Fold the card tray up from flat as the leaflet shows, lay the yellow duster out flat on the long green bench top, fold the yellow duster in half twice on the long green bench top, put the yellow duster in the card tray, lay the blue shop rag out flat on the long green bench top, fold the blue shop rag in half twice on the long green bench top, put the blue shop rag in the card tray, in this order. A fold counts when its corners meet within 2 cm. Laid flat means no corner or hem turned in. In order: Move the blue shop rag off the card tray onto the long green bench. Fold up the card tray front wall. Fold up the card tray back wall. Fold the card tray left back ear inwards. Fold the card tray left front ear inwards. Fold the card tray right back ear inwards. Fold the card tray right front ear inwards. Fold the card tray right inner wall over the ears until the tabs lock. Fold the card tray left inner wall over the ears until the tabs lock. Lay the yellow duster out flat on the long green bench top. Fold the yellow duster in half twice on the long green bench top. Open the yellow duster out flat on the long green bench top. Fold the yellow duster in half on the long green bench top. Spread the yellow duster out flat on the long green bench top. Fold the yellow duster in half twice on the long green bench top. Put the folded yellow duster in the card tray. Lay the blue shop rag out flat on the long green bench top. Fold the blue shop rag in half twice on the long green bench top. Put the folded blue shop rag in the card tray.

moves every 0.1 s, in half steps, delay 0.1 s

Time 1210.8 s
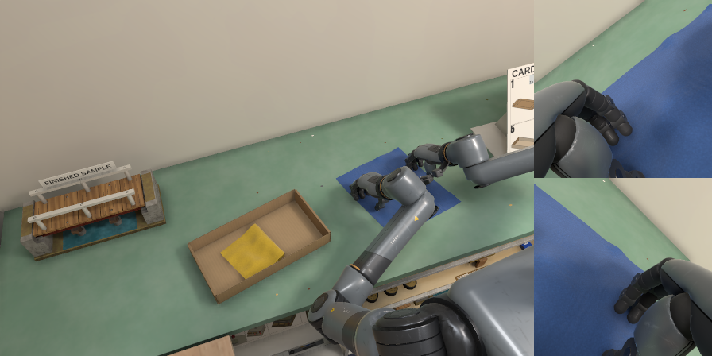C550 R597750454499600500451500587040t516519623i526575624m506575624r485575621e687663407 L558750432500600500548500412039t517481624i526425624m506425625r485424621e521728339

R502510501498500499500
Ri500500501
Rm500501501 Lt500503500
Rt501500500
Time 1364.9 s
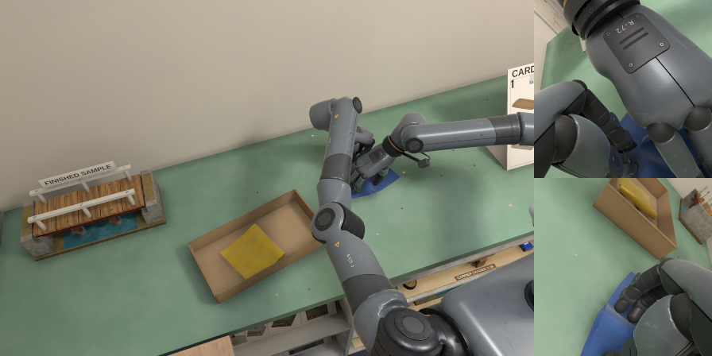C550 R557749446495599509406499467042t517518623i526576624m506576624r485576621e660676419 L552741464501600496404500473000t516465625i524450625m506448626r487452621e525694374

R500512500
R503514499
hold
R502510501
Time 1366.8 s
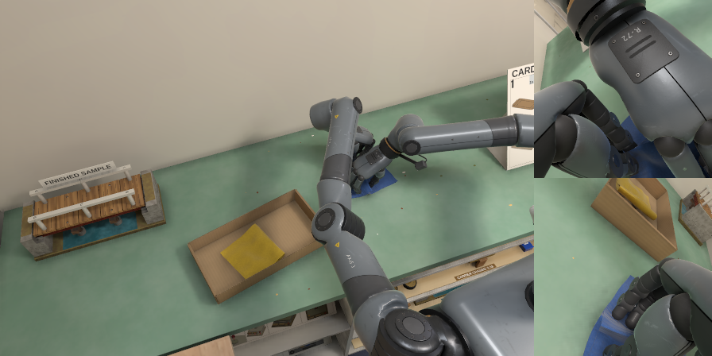C550 R554750445495599509406498467027t516524623i525567625m506569624r486567621e658677419 L552741464501600496404500473000t516465625i524450625m506448626r487452621e525694374

Rt502515497i499491498m500495499
Rr500498500
Rt501508498i500495499r500498500
Rt500503499i500497500m500498500r500497500
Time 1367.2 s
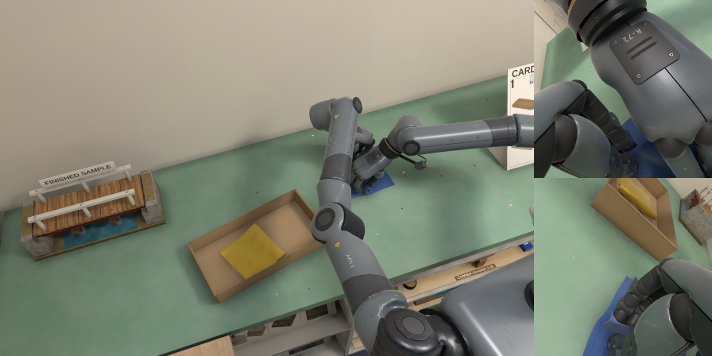C550 R554750446495599509406498467011t518535621i525560623m506565623r486562621e658677419 L552741464501600496404500473000t516465625i524450625m506448626r487452621e525694374

Rt500501500i500499500
Rt500498501i500500501m500499501r500498500
Rt500502500i500498500m500498500r500498500
Rt501508498i500495499m500496499
Rt501509497i500494498r500498500
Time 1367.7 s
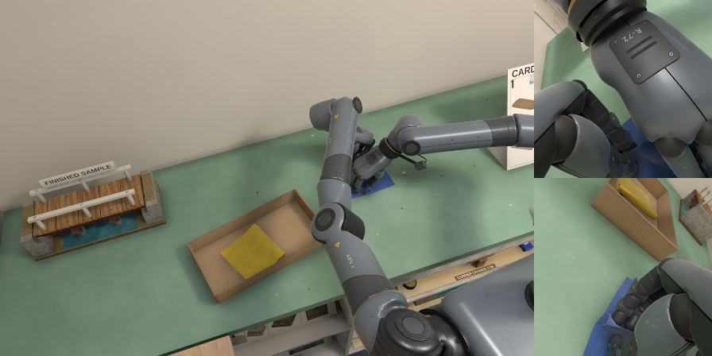C550 R554750445495599509406498467010t517534622i525558624m506563624r486559621e658677419 L552741464501600496404500473000t516465625i524450625m506448626r487452621e525694374

hold
Rt501508498m500497500
Ri500495499r500499500
hold
Rt502508498i500494499m500497500r500498500
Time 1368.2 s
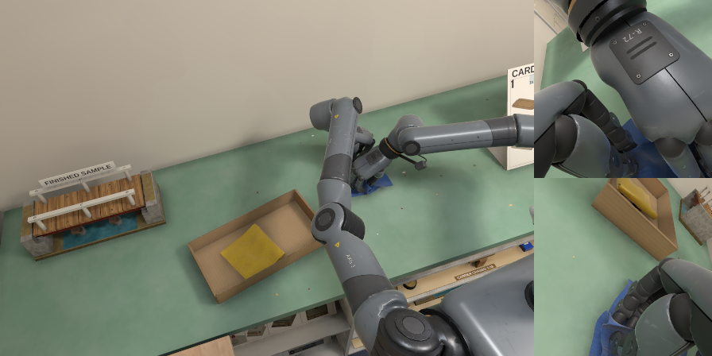C550 R555750446495599509406498467004t517538621i524556623m506560623r487557621e658677419 L552741464501600496404500473000t516465625i524450625m506448626r487452621e525694374

hold
Ri499494498m500497499r500498500
Rt502509497i499493498m500497499r500498500
Rt502510497m500497499
hold
R502508501m500497499r500499500
Ri499493498
R499500502r500499500
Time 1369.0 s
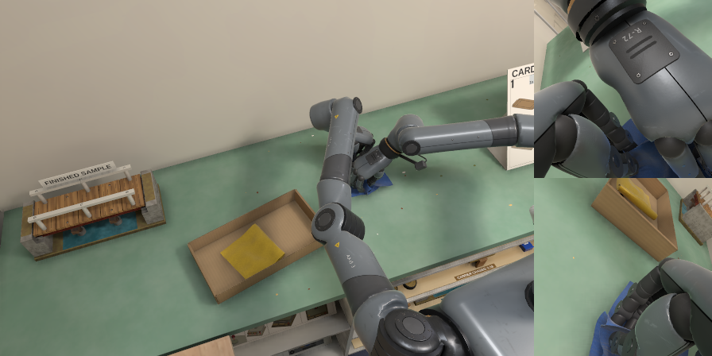C550 R554750445495599509406498467003t517537622i524556624m506558624r487554621e658677419 L552741464501600496404500473000t516465625i524450625m506448626r487452621e525694374

R502498501m500497499
R502498501t502511497i499492497r500498500
R503488499m500497499
R503480497
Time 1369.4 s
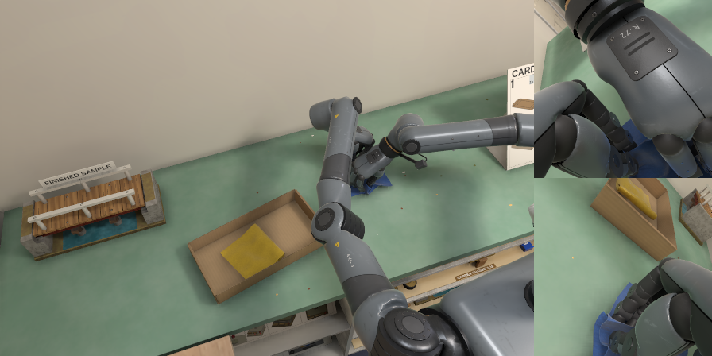C550 R555749446495599509406499467001t517538622i524555624m506557624r487553622e658676419 L552741464501600496404500473000t516465625i524450625m506448626r487452621e525694374

R506476496m500496499
R508478497i499491497r500498499
R508480497t502511496
R508484497
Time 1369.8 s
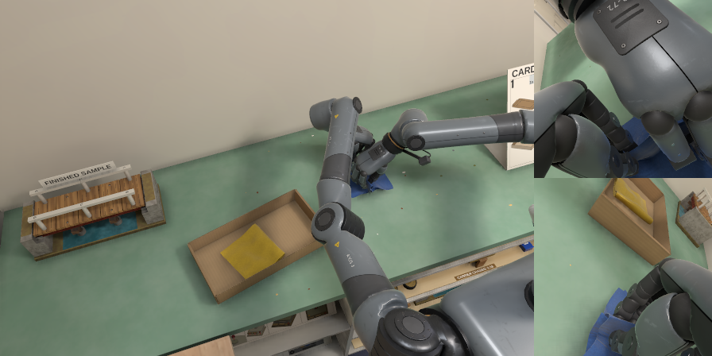C550 R556744445495599509406499467001t517539622i524555624m506557624r487553622e660674419 L552741464501600496404500473000t516465625i524450625m506448626r487452621e525694374

R506486496
R505490498r500497499
hold
Rt502512496
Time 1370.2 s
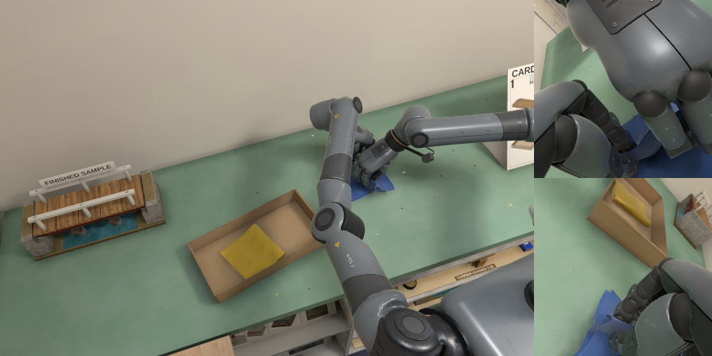C550 R557742445495599509406499467001t517538622i524555624m506557624r487554622e662673418 L552741464501600496404500473000t516465625i524450625m506448626r487452621e525694374

hold
Ri499491497
R499496497 L500498500
R501488498m500496499 L498490499
R503478499501502498500 L496480498502498501500
R504468500t502513496 L499470497
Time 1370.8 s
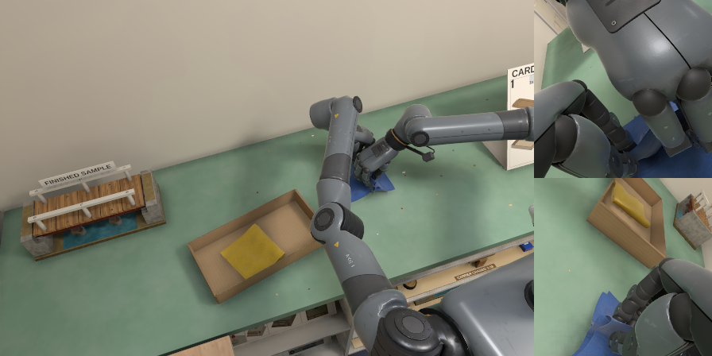C550 R558740445496600509406499467001t516537623i524554625m506556624r487553622e662673418 L552739464501600496404500473000t516465625i524450625m506448626r487452621e524694374

R504460500501502498500r500496499 L502462496500498500500
R506456500501502498500e506474496 L503458499500498500500
R509458499t502514495i499491496m500496498 L505458498
R510460498 L510460498
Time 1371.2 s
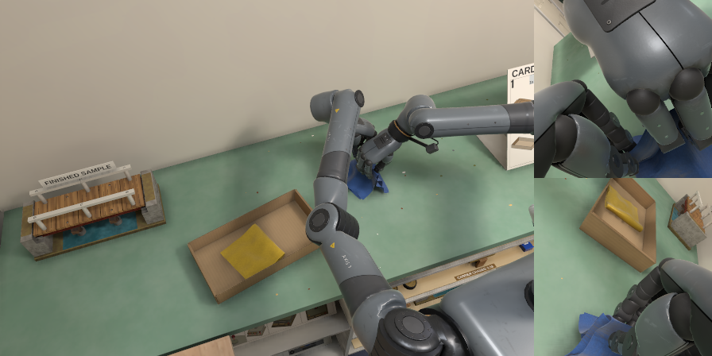C550 R559732445497600509405500468001t516537623i524554625m506556624r487553623e663669417 L552731463501600497404500471000t516465625i524450625m506449626r487452621e522693373

R514460497 L514462497
R520464498 L520466498
R526470495 L528470496
R533476494 L535476495
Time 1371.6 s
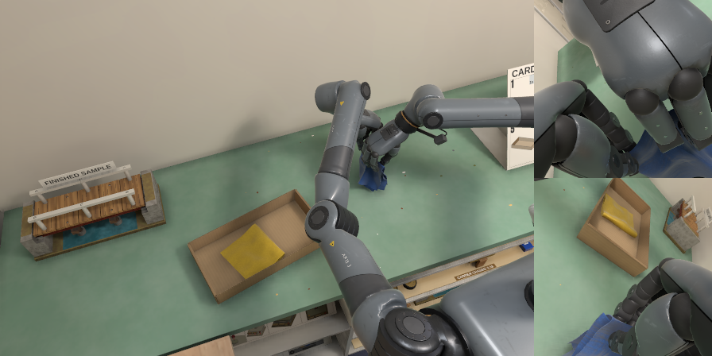C550 R562724444497600509405500468001t516538623i524554624m506556624r487553623e667665416 L556723463501600497404500471000t516465625i524450625m506449626r487452621e521691374

R537478494 L536480496
R535482495i499490497 L533484494
R529486497 L528486494
R521488496 L521490496
